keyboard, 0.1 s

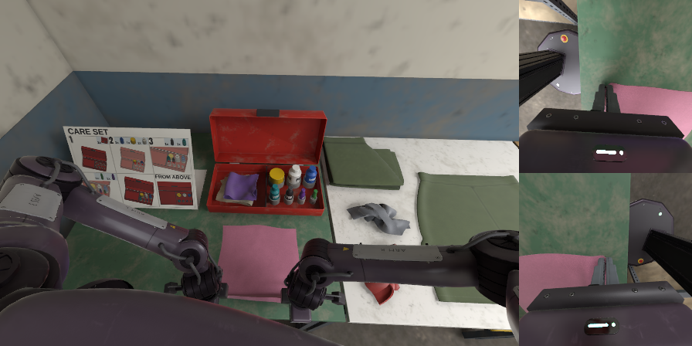R 99 745 114, -1 100 3, -3 3 -100, 3. L -127 745 128, 0 100 2, 4 -2 100, 3. Base. Head 17 52. Camera 758, 0 79 62, 100 0 0

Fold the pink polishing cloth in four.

R> z3 L> z2
